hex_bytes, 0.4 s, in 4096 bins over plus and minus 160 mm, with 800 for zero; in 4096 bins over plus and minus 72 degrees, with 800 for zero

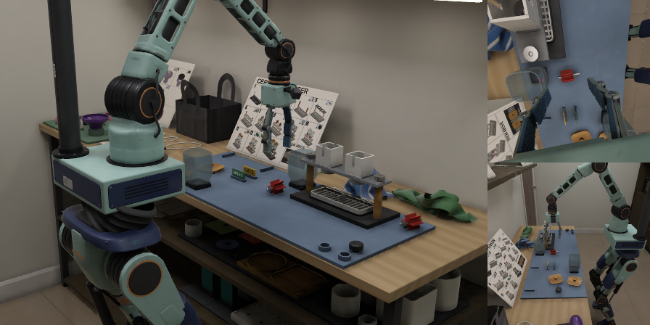R 104 503 1765, 0 100 -1, -66 -1 -75, 82. Base. Camera 669, 0 30 95, 100 -1 0

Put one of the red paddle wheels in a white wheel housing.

7D6809A6A80180085E680800800800
